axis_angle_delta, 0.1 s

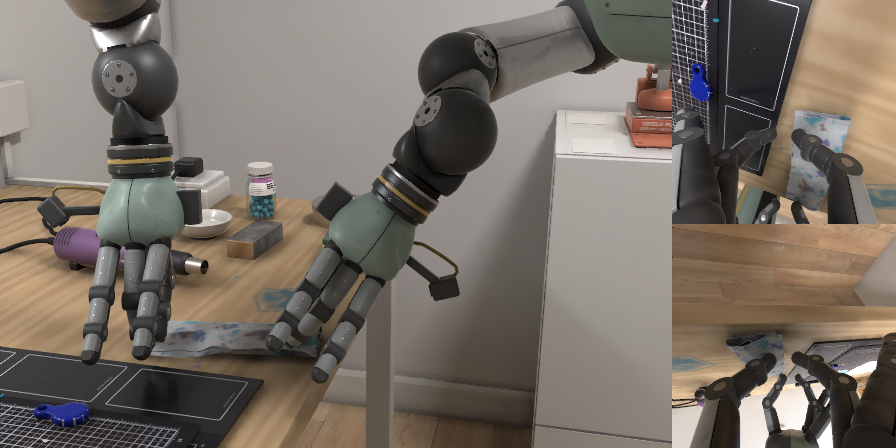R 263 314 34, 24 57 -79, -85 52 12, 16, tips 0 -18 145, 23 103 129, 0 16 146, -23 101 131. L 330 437 34, -17 7 -98, 81 -55 -18, 16, tips 0 18 145, 23 -96 135, 0 -16 146, -23 -102 129. Camera -371 639 366, 82 -48 -31, -50 -86 -1

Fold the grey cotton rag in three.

right position: 0.1 0.0 0.4; rotation: -1.00 -0.05 -0.04 1.3; gripper: 1.7; thumb: 0.0 -0.1 0.0; index: 0.0 0.0 0.0; middle: 0.0 0.1 0.0; ring: 0.0 0.1 -0.1
left position: 0.2 -0.1 0.3; rotation: -0.81 -0.59 0.01 1.4; thumb: 0.0 -0.1 -0.1; index: 0.0 -0.4 -0.4; middle: 0.0 -0.1 0.0; ring: 0.0 -0.1 0.0
